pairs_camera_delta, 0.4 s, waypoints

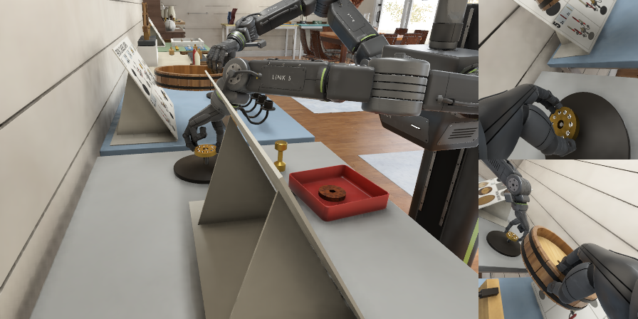R -58 -271 1064, -26 96 4, -51 -10 -85, 4, tips 14 31 104, 18 48 106, 5 47 105, -11 48 102, -23 55 91. L -80 -30 823, 0 91 40, 96 12 -26, 48, tips 12 -9 105, 20 -68 105, 5 -70 105, -8 -36 47, -18 -35 43. Base. Camera 366, 1 -91 -41

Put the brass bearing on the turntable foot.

R: position x=+0 y=-2 z=-1 rotation rx=-0.6 ry=-0.3 rz=+0.6 grip=-4 thumb thumb_x=+5 thumb_y=+45 thumb_z=-36 index index_x=-4 index_y=-36 index_z=-26 middle middle_x=-1 middle_y=-11 middle_z=-6 ring ring_x=+1 ring_y=-7 ring_z=-3 little little_x=-1 little_y=-2 little_z=+0 | L: position x=+0 y=+2 z=+2 grip=-15 thumb thumb_x=+1 thumb_y=-24 thumb_z=-4 index index_x=-1 index_y=+12 index_z=-2 middle middle_x=+0 middle_y=+12 middle_z=-3 ring ring_x=+0 ring_y=+1 ring_z=+0 little little_x=+0 little_y=+0 little_z=+0 | base forward=+0 left=+0 turn_left=+0.0
